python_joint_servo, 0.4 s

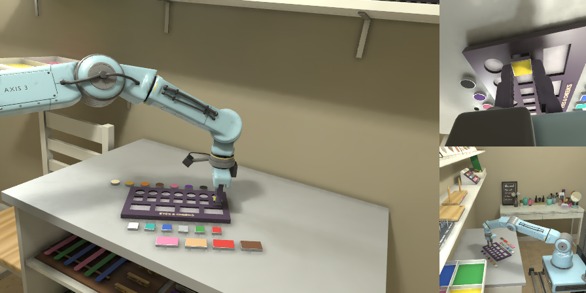R joints 28 75 -26 44 6 77 -10, 629 -416 37, 0 0 -100, -86 -51 0, 23. Torso joints 531. Camera -145 -758 478, 86 39 -34, 45 -89 10
arm.servo_j([0.486, 1.308, -0.445, 0.769, 0.097, 1.344, -0.169])
arm.gripper.move(0.023)
torso.move(0.531)

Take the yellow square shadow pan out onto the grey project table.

arm.servo_j([0.554, 1.273, -0.472, 0.825, 0.125, 1.336, -0.276])
arm.gripper.move(0.000)
